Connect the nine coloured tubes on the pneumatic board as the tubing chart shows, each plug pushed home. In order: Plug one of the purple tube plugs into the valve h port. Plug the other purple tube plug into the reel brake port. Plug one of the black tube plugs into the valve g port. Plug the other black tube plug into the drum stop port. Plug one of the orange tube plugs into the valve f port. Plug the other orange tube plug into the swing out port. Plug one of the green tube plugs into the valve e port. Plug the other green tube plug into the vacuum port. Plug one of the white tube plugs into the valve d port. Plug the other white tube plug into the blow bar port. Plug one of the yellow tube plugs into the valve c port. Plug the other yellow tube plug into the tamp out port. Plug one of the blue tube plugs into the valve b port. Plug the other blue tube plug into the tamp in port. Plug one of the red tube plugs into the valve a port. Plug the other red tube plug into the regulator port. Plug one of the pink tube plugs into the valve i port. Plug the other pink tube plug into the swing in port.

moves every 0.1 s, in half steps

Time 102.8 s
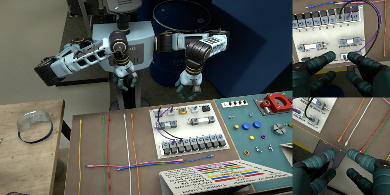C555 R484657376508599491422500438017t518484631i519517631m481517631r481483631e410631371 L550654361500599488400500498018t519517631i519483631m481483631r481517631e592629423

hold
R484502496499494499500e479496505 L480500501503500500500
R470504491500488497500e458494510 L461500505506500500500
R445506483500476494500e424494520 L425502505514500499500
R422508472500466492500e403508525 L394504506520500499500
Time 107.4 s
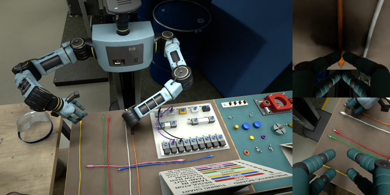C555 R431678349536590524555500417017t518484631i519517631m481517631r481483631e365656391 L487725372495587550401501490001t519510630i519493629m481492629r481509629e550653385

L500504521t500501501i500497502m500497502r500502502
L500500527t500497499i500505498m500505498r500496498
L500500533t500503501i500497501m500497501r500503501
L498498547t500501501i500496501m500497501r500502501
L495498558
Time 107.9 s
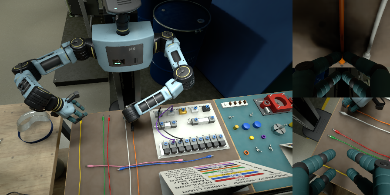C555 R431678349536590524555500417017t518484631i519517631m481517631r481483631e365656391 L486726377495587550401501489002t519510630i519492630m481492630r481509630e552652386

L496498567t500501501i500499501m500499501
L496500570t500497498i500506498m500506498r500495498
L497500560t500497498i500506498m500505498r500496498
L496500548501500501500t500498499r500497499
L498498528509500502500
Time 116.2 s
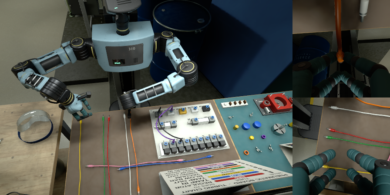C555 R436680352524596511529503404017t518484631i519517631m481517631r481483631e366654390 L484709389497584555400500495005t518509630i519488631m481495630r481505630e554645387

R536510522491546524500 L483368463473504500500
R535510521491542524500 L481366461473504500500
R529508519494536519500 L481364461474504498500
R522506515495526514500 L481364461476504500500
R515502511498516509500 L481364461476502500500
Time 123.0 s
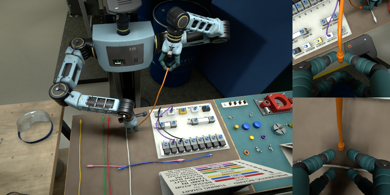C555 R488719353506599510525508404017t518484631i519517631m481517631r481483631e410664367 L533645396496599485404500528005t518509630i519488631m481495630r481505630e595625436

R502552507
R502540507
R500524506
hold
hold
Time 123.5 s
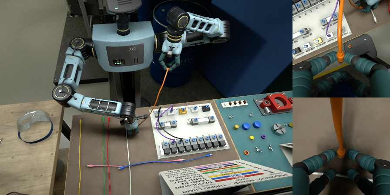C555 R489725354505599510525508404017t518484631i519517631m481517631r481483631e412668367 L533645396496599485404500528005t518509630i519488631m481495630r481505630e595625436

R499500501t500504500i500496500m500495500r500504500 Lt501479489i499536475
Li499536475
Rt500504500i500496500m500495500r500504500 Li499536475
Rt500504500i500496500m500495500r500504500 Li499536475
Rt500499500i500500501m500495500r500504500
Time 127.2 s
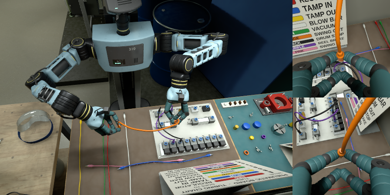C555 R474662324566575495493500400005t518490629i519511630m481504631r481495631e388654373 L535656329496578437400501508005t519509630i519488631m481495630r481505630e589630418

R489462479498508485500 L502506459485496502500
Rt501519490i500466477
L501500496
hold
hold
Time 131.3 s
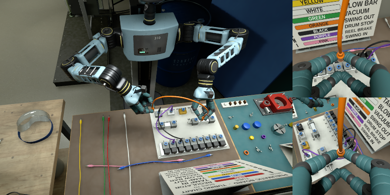C555 R510662346567571477467500406005t518489630i519510630m481504631r481495631e417656400 L569673342496572430400501506005t518509630i519488631m481495630r481505630e623637437

R512518508500526500500 L486614468494500497500e483538465
R506510505500516500500 L482606472496500499500e480534465
L478596480e479532467
L473580488497500500500e479530470
L469564493e478526471
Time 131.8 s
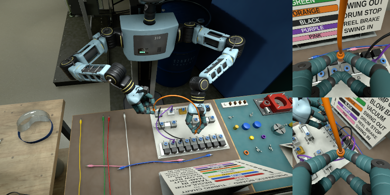C555 R511665346563571469456500410005t518489630i519510630m481504631r481495631e416656401 L565694336497570429400502506005t518509630i519488631m481495630r481505630e619644431

L473548497
L479534500
hold
L494508503
L499502501
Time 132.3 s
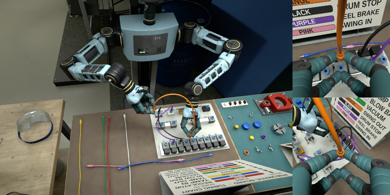C555 R511665346563571469456500410005t518489630i519510630m481504631r481495631e416656401 L562701336497570428400502506005t518509630i519488631m481495630r481505630e617647428

hold
hold
hold
L502514504504500501500
L502530507507500501500
L502544507
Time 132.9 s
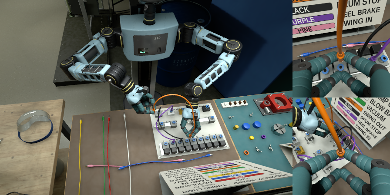C555 R511664346563571469456500410005t518489630i519510630m481504631r481495631e416656401 L562703336497571429400501506005t518509630i519488631m481495630r481505630e617647428

L502548504
L500544503
Rt501520489i500467477 L500538503
L499532504
L500526503
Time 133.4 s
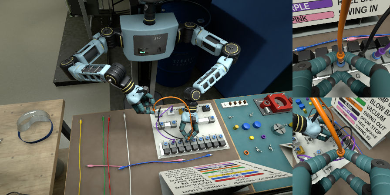C555 R511665346563571469456500410005t519489630i519510630m481504631r481495631e416656401 L562712336497572431400501506005t518509630i519488631m481495630r481505630e616651427

hold
hold
L499504501
hold
hold
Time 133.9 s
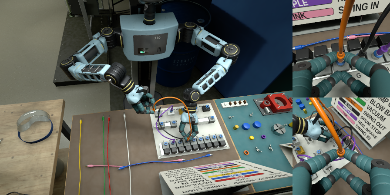C555 R511664346563571469456500410005t519489630i519510630m481504631r481495631e416656401 L562714336497572430400501506005t518509630i519488631m481495630r481505630e616652426

hold
L500504503
L500510503
L500514503
L500518500
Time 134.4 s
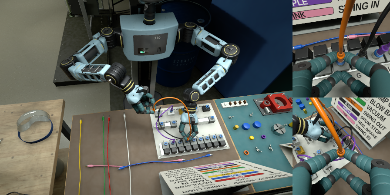C555 R511664346563571469456500410005t519489630i519510630m481504631r481495631e416656401 L562714336497572430400501506005t518510630i519489630m481495630r481505630e616653426

L500518500
L499520501503500500500
L500524503
L500526500
L500530500
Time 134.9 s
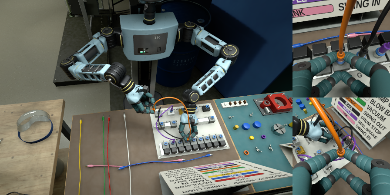C555 R511664347563571469456500410005t519489630i519510630m481504631r481495631e416656401 L562716336497571430400501506005t518509630i519489630m481495630r481505630e615654426

L500528500
L499532501t500477487i500534478
L501502499500500500500
L500500500503500500500
L501500499
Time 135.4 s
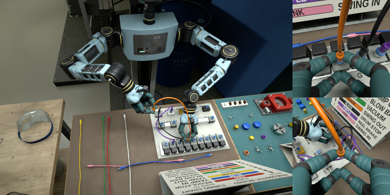C555 R511665346563571469456500410005t519489630i519510630m481504631r481495631e417656401 L562716336497571429400501506005t519509629i519488630m481495630r481505630e616654426

hold
hold
hold
L500502500503500500500
hold
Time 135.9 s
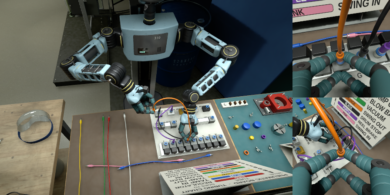C555 R511664346563571469456500410005t519489630i519510630m481504631r481495631e416656401 L562716336497571430400501506005t519509629i519488630m481495630r481505630e616654426

L500500500
hold
L500498500
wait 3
Lt500489495i500520491m500518490r500482490
Lt501500500i500501500m500499500r500499500
Lt500502500i500498500m500498500r500502500
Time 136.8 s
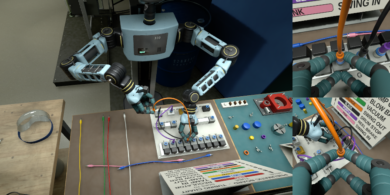C555 R511664346563571469456500410005t519489630i519510630m481504631r481495631e416656401 L562716336497572431400501506008t519510630i519486631m481493631r481506631e615654426

Lt500504500i500496500m500496500r500504500
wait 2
Ri501467477 L500498503t500499500i500502500
Ri501467477
Ri501467477 Lm500499500
Ri501467477
R506498508500500503500i501467477 L500496506t500503500i500499499m500493500r500506500
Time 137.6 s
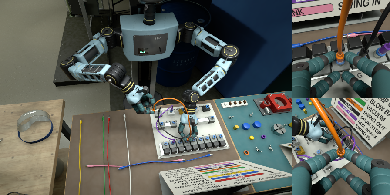C555 R511664346563571469456500410005t519489630i519510630m481504631r481495631e416656401 L562716336497572431400501506011t519512630i519485631m481491630r481509631e615654426

R515494519502500507500i501467477 L500490511t500504501i500499500r500507500
R531494537505500513500i502467477 L501478523i500499500
R548496555508500521500i502467477 L502464537t500502501i500499500
R561512564508500524500i502467477 L504448552
R566534561508500527500i502467477 L504434566t500501500m500499500
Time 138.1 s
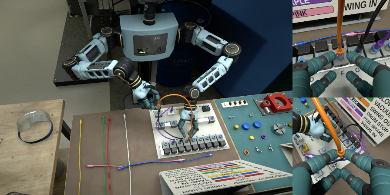C555 R517664353556577472456499410005t519489630i519510630m481504631r481495631e422652398 L562711341497572430400501506016t519516631i519483631m481484631r481516631e618652429

R560568547507500522500t499520490i502467477 L506418579r500501500
R548602528i502467477 L504408590
R533624511i502467477e515542495 L504400596503500500500e536454558
R520634502i502467477 L503398600
R511624500i502467477 L503396598510500498500
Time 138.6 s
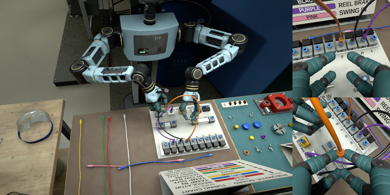C555 R527684359548584474456497410005t518489630i519510630m481504631r481495631e429657395 L563693358497572430400501506017t519517631i519483631m481483631r481517631e627644440

R506608500i502467477 L503398592518500498500
R503582500t501521488i500468479 L503398579530498497500
R500558500 L503396571538500497500
R499536501 L507396561544500497500
L518400554548498498500
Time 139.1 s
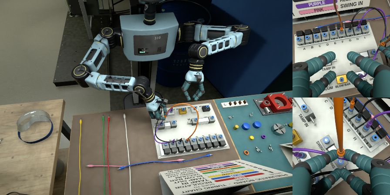C555 R528700358548584474456497410005t518489630i519510630m481504631r481495631e428664396 L564673374498583444400501505017t519517631i519483631m481483631r481517631e628636447

L536408547550496499500
L560420541550494499500
L578434536548494501500
L588444532547492499500e498484509
L582454526541492500500
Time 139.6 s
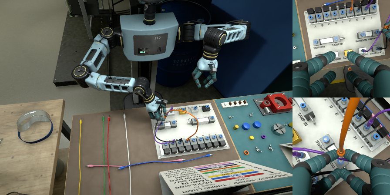C555 R528701358549583474456497410005t518489629i519510630m481504631r481495631e428665396 L576658382499596474400499502017t519517631i519483631m481483631r481517631e627631448

L566464520531494499500
L544476514521496498500
hold
hold
hold
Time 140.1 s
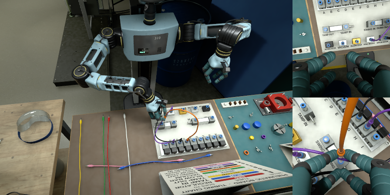C555 R528701358548583474456497410005t518489629i519510630m481504631r481495631e428665396 L585654385500599488400500499017t519517631i519483631m481483631r481517631e627629448

hold
R483508509503500497500
R471518517505500494500
R458536522507502493500
R460550520505502491500 L497498503
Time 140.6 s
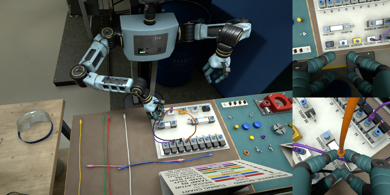C555 R524704360550583475456500410005t518489629i519510630m481504631r481495631e424667398 L585654385500599488400500499017t519517631i519483631m481483631r481517631e626629448

R481552509505500494500e477520517
R504546498
R521530492
R526516489500500500500
R520506493
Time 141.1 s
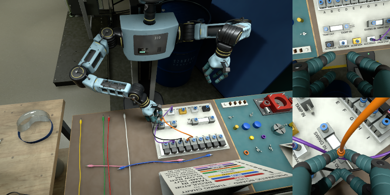C555 R524712360552582478456504410005t518489629i519510630m481504631r481495631e424670399 L585654385500599488400500499017t519517631i519483631m481483631r481517631e627629448

R510504498
R501508501
R499514501
R499514501
hold
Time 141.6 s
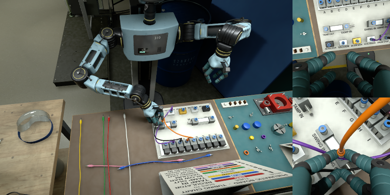C555 R526714359552582477456503410005t519490629i519510630m481504631r481495631e425671399 L585654385500599488400500499017t519517631i519483631m481483631r481517631e627629448

hold
hold
hold
R499508504
R500512506
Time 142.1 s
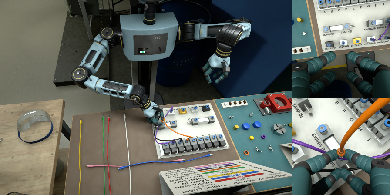C555 R526714359553582477456503410005t519490629i519511630m481504631r481495631e425671399 L585654385500599488400500499017t519517631i519483631m481483631r481517631e627629448

R500516506
R502518504
R499520504
R499524504
R500526503
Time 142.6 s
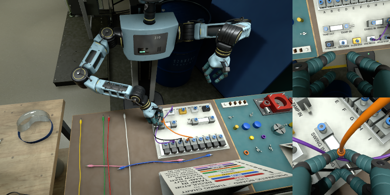C555 R525716359553581476456503410005t519490629i519511630m481504631r481495631e425672399 L585653385500599488400500499017t519517631i519483631m481483631r481517631e627629448

R500530503
R500528503
R500530503
R500534503503500503500
R500500500501500501500
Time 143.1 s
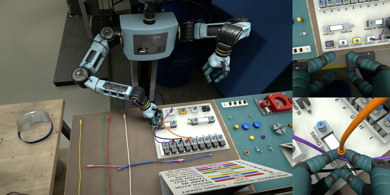C555 R525718359554580476456503410004t519490628i519511630m481504631r481495631e424673399 L585653386501599488400500499017t519517631i519483631m481483631r481517631e626629448

R500496500
hold
hold
hold
hold
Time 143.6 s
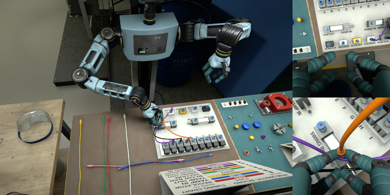C555 R525717359553581476456503410005t519490629i519511630m481504631r481495631e424673399 L585654385500599488400500499017t519517631i519483631m481483631r481517631e627629448

R500498503501500501500
hold
R500496503501500501500
hold
hold
R501496501
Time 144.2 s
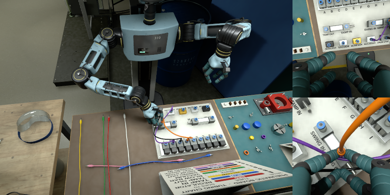C555 R525717359553582477455504411005t519490629i519511630m481504631r481495631e425673399 L585654385500599488400500499017t519517631i519483631m481483631r481517631e627629448

hold
hold
R500498503500500500500
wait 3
Rr500534475
Rt500516493i500473484m500472481r500528481
R500496503t500506498i500487494m500490493r500510493
Rt500496501i500501500m500508499r500494499
Rt500495502i500504501m500511500r500490500
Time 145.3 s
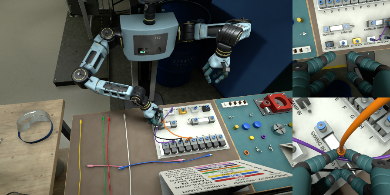C555 R525717359552582477455504411008t519489629i519512630m481506630r481493630e425672399 L585654385500599488400500499017t519517631i519483631m481483631r481517631e627629448

Rt500495502i500504501r500491501
Rt500495502i500503501m500506501
hold
Rt500496501i500502500m500503500r500496501
R494496503t500496501r500496501
R492488506r500496501
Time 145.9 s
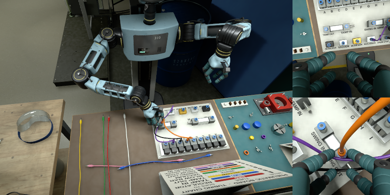C555 R526716359552582477455504411019t519482632i519517631m481517631r481484631e425672399 L585654385500599488400500499017t519517631i519483631m481483631r481517631e627629448

R483474509t500498500
R474460514
R465440517502500504500
R460422520503500511500r500499500
R454404520508498518500t500500499r500501500
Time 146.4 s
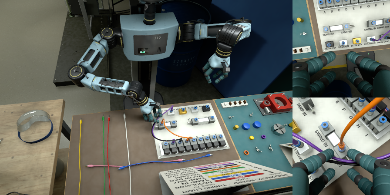C555 R521708362551583478455503411020t519481632i519517631m481517631r481481631e421669400 L585654385500599488400500499017t519517631i519483631m481483631r481517631e627629448

R451388521511498526500t500501500
R453376522514498532500t500502500e518422481
R458368522516500536500
R464364519516500536500
R470362515517500537500
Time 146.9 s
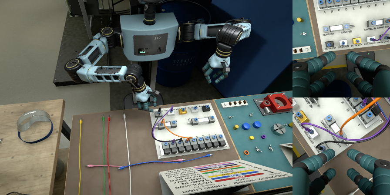C555 R511684365533593485455502411019t519483631i519517631m481517631r481483631e423654397 L585654385500599488400500499017t519517631i519483631m481483631r481517631e626629448

R475364512516500536500
R481368512517500535500e570398488
R488388510514500529500e559396500
R493414507509500522500e543408509
R495446506506500514500e529438510
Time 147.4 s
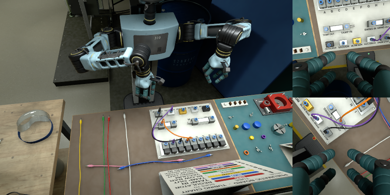C555 R507661367512599495455501411019t519483631i519517631m481517631r481483631e435636396 L585654385500599488400500499017t519517631i519483631m481483631r481517631e627629448

R496472504502500507500
hold
hold
hold
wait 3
R497500500
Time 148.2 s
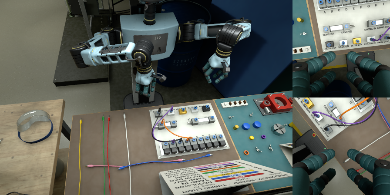C555 R507657368509599496455500411019t519483631i519517631m481517631r481483631e436632396 L585654385500599488400500499017t519517631i519483631m481483631r481517631e627629448

hold
hold
hold
R497498503
B501496500
B503487500
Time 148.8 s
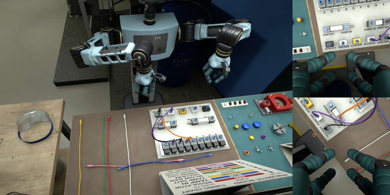C555 R507657367509600496455500411019t519483631i519517631m481517631r481483631e436632396 L585654385500599488400500499017t519517631i519483631m481483631r481517631e626629448

B507475500
B510463500
B512453500
B514445501
B516440501
